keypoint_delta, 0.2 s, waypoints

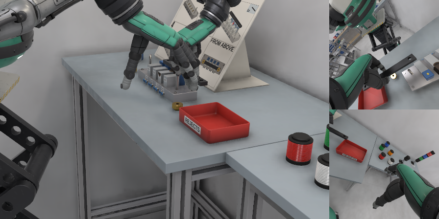R -5 279 851, 0 100 0, 98 0 18, 96, tips 15 -12 123, 21 106 124, 4 106 125, -13 107 122, -28 104 102. L 57 364 1207, -3 100 -1, 91 3 42, 6, tips 15 -32 124, 15 -61 125, 7 -45 63, -10 -42 56, -22 -42 51. Camera 466, 1 36 93, 100 -2 0

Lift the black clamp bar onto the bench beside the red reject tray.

R501500501498499500499501498 L512502461496500497506500502t502479492i504521491m500500500r500500500l501501500
